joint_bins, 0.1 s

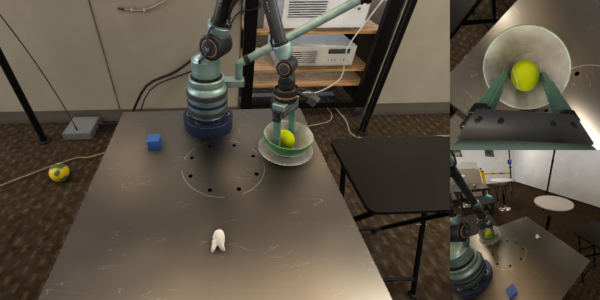R joints -57 11 144 18 -169, 158 239 48, 6 9 -99, 72 -70 -2, 68. Camera 831 25 570, -77 3 -64, 4 100 0

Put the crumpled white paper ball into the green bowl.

128 128 128 128 128 218
